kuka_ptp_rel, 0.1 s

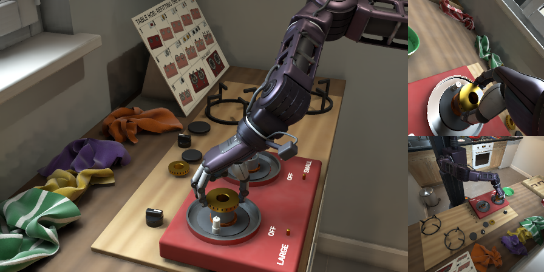R joints 101 12 -113 87 63 -61 84, 580 41 105, 0 0 -100, 100 6 0, 50, tips 13 6 104, 20 69 105, 5 69 105, -9 36 47, -18 35 43. Torso joints 586. Base. Camera 612 681 586, 0 -87 -49, -100 0 0

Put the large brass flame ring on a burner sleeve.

PTP_REL {A1 -0.22, A2 0.05, A3 -0.08, A4 0.03, A5 -0.28, A6 0.09, A7 0.15}
GRIP(35.7)
